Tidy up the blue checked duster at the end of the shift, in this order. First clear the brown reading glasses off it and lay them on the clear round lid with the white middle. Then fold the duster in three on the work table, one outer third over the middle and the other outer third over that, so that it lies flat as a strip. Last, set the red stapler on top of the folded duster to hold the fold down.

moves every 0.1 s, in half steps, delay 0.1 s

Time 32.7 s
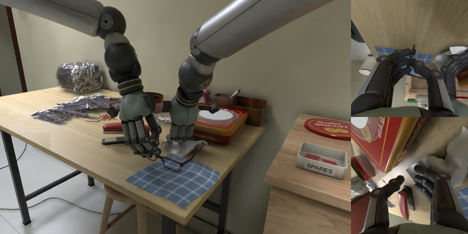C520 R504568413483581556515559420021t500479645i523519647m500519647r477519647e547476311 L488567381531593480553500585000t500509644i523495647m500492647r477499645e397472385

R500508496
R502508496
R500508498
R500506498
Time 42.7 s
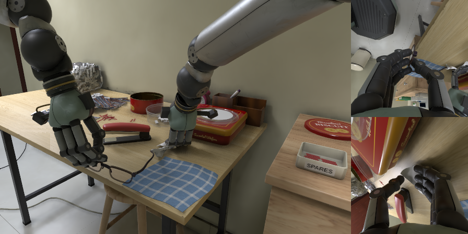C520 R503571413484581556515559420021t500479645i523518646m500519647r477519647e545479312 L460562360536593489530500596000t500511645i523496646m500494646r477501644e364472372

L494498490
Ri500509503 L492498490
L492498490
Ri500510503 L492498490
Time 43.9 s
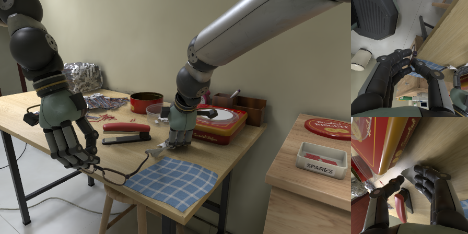C520 R503571413484581556515558420021t500479645i523518646m500519646r477519647e545479312 L457561357536593489530500596000t500511645i523496645m500494646r477501644e361472370

L492498490
Ri500511503 Lt500485493
hold
Ri500512503 L496500492
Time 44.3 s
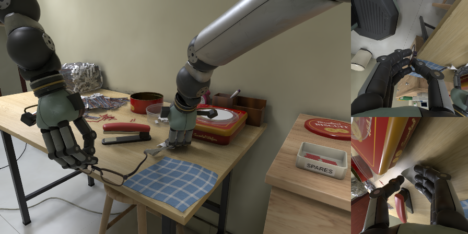C520 R503571413484581556515558420022t500479645i523518646m500519647r477519647e545479312 L457561356536593489530500596000t500511645i523496645m500494646r477501644e360472369

hold
Rm500501500
hold
hold
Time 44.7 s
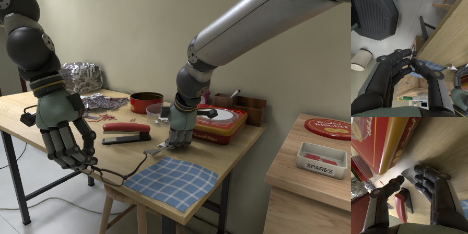C520 R503571413484581556516559420022t500479645i523519646m500519647r477519647e545479312 L456561356536593489530500596000t500511645i523496645m500494646r477501644e360472369

hold
Li500503499
L496498492
hold
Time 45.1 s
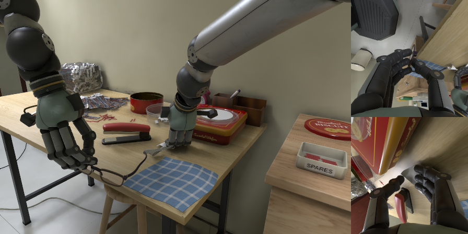C520 R503571413484581556516559420022t500479645i523519646m500519647r477519647e545479312 L456561356536593489530500596000t500511645i523496646m500494646r477501644e360472369

Ri500512503 Lm500506497
hold
hold
Ri500513504
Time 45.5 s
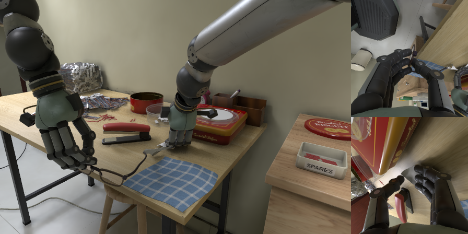C520 R503571413484581556516559420022t500479645i523519646m500519647r477519647e545479312 L456561356536593489530500596000t500511645i523496646m500494646r477501644e360472369

L496500492t500485492
hold
Ri500513503 L496498492
Lt500485493
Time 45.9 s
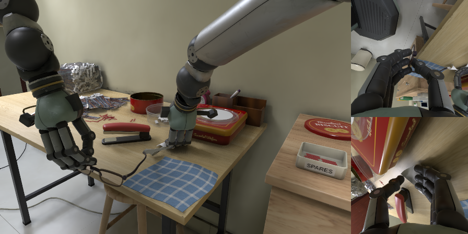C520 R503571413484581556516559420022t500479645i523519647m500519647r477519647e545479312 L456561356536593489530500596000t500510645i523496646m500494646r477501644e360472369

hold
hold
L496500492
hold
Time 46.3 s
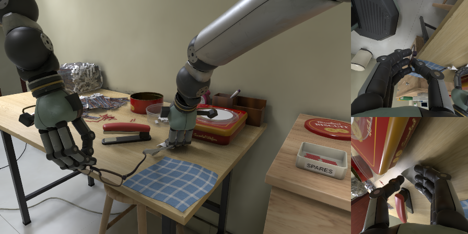C520 R503571413484581556516559420022t500479645i523519647m500519647r477519647e545479312 L456561356536593489530500596000t500510645i523496646m500494646r477501644e360472369

Rm500500499 L496498492i500504498m500506498
hold
hold
hold
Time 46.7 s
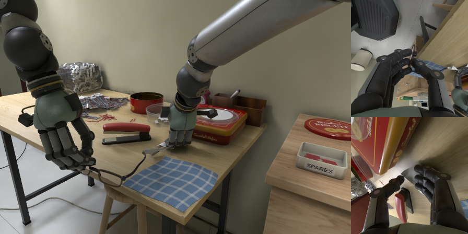C520 R503571413484581556516559420021t500479645i523519647m500519646r477519647e545479312 L456561355536593489530500596000t500511645i523496646m500494647r477501644e360472368

Rm500500501 L496500492
Li500503499
hold
Rm500501501 L496498492
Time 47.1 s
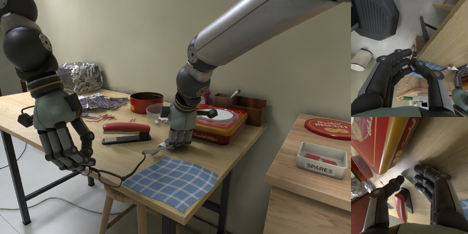C520 R503571413484581556516559420021t500479645i523519647m500519646r477519647e545479312 L456561355536593489530500596000t500511645i523496646m500494647r477501644e360472368

hold
hold
hold
hold
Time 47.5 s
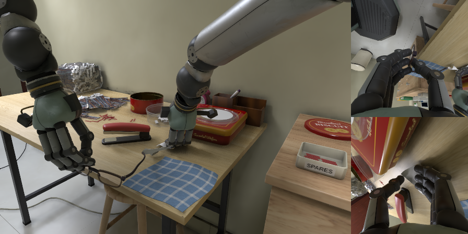C520 R503571413484581556516559420022t500479645i523519647m500519647r477519647e545479312 L456561355536593489530500596000t500511645i523496646m500494647r477501644e360472368

Ri500514503 L496498492
Lt500484492
hold
hold
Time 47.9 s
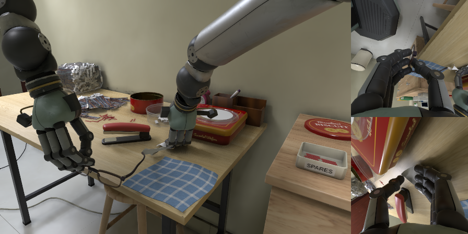C520 R503571413484581556516559420022t500479645i523519647m500519647r477519647e545479312 L455561355536593489530500596000t500511645i523496646m500494647r477501644e359472368

Rm500500499
L496500492
hold
hold
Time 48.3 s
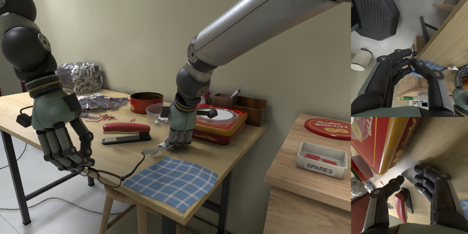C520 R503571413484581556516559420021t500479645i523519646m500519646r477519647e545479312 L455561355536593489530500596000t500511645i523496646m500494647r477501644e359472368

hold
L496498492
L494498490
Rm500500501
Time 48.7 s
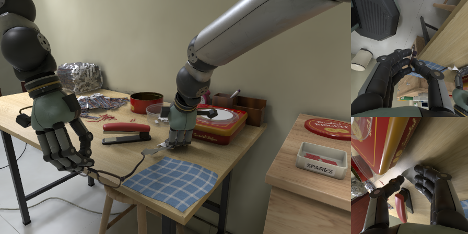C520 R503571413484581557516559420021t500479645i523519646m500519646r477519647e545479312 L455561354536593489530500596000t500510645i523496646m500493647r477501644e359472368

L498498496t500487493i500504498m500510496
Lt500489494m500513495
Ri500514504 L500498498
Lt500489495
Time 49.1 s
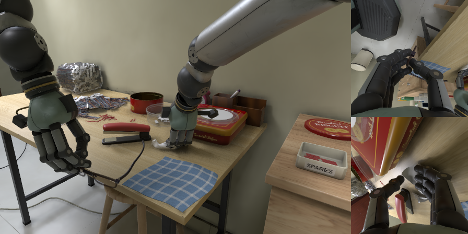C520 R504571414484581557516559421022t500479645i523519646m500519647r477519647e545479312 L454561353536593489530500595000t500507644i523496645m500490648r477501644e359472367

L500500498
L500500498
hold
L500498498
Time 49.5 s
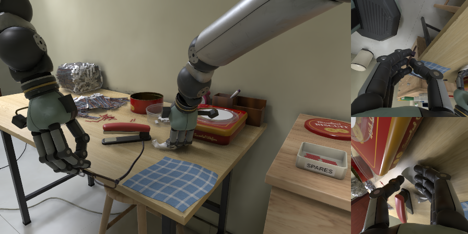C520 R504571413484581557516559421021t500479645i523518647m500519647r477519647e545479312 L454561353536593489530500595000t500507644i523496645m500491648r477501644e358472367

hold
L500498498
hold
Ri500515503 L500500498
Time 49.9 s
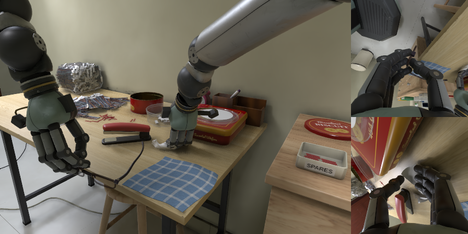C520 R504571414484581557516559421021t500479645i523518647m500519647r477519647e545479312 L454561353536593489530500595000t500507644i523496645m500491648r477501644e358472367

hold
Ri500516503 L500498498t500489495m500514494
L500498498
hold
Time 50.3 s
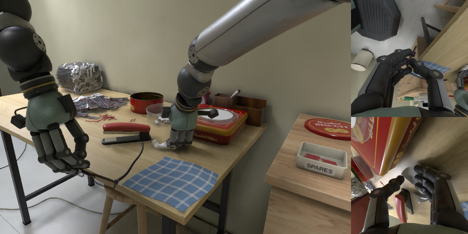C520 R504571414484581557516559421021t500479645i523518647m500519647r477519647e545479312 L454561353536593489530500595000t500507644i523496645m500491648r477501644e358472367

L500500496
hold
hold
hold
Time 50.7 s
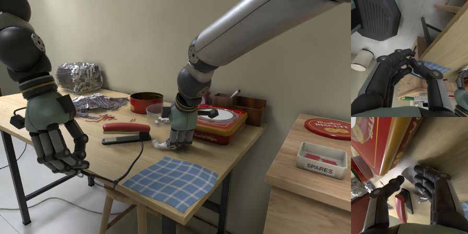C520 R504571414484581557516559421021t500479645i523518646m500519647r477519647e545479312 L454561352536593489530500595000t500507644i523496645m500491648r477501644e358472367

L500498498
Ri500517504
hold
hold
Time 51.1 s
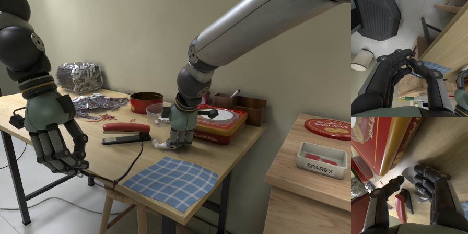C520 R504571414484581557516559421021t500479645i523518647m500519647r477519647e545479312 L453561352536593489530500595000t500507644i523496645m500491648r477501644e358472367

L500500498
hold
Ri500517503 L500498498t500490495i500503499m500515493
L500498498
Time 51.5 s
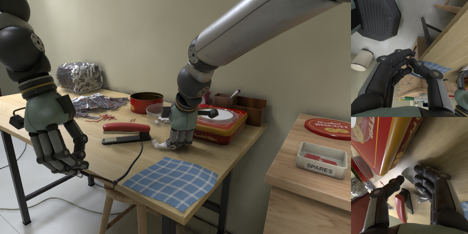C520 R504571414484581557516559421021t500479645i523519647m500519647r477519647e545479312 L453561352536593489530500595000t500507644i523496645m500491648r477501644e358472367

hold
hold
L500498498
hold
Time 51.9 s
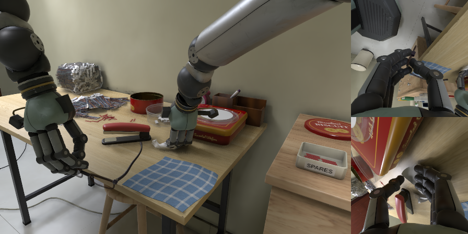C520 R504571414484581557516559421021t500479645i523519646m500519647r477519647e545479312 L453561352536593489530500595000t500507644i523496646m500491648r477501644e358472367

hold
L500500498
hold
hold
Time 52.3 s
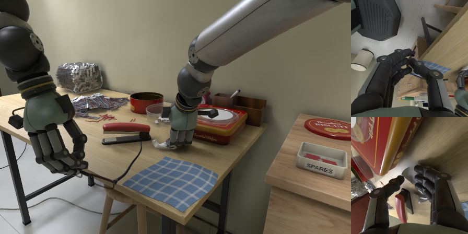C520 R504571414484581557516559421021t500479645i523519646m500519647r477519647e545479312 L453561352536593489530500595000t500507644i523496646m500491648r477501644e357472366

L500498498
hold
L500498498
hold
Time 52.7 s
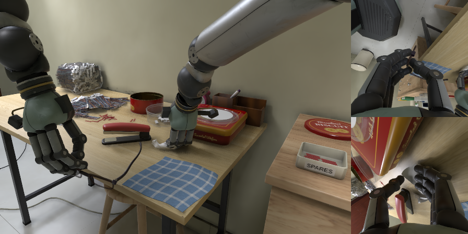C520 R504571414484581557516559421021t500479645i523519646m500519647r477519647e545479312 L453561352536593489530500595000t500507644i523496646m500491648r477501644e357472366

Ri500518504
L500500498
hold
hold
